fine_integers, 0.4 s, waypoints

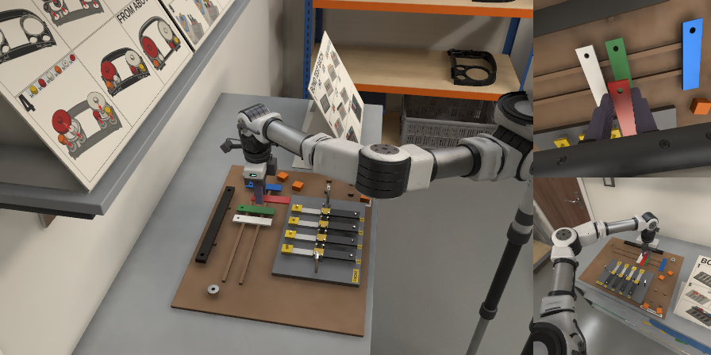R 810 -6 73, -3 0 -100, 0 -100 0, 24. Base. Camera 573 1006 915, 17 -78 -60, -98 -20 -2
80980,-616,7345,31375,-56,-522,2403,0,0,0

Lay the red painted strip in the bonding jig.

73991,8709,7412,31411,-62,-1065,1455,-1,-14,-1
